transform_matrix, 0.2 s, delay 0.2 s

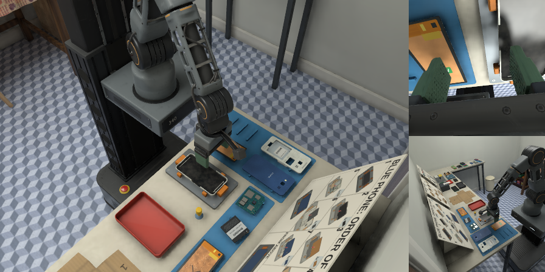R 394 -101 47, 0 -1 -100, 2 -100 1, 78. Camera 769 -560 851, -42 47 -78, 76 66 -1
matrix: 1.000 0.017 -0.001 0.394 0.017 -1.000 -0.007 -0.101 -0.001 0.007 -1.000 0.047; gripper: 0.078

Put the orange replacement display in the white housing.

matrix: 0.999 0.035 0.000 0.390 0.035 -0.999 0.002 -0.048 0.000 -0.002 -1.000 0.035
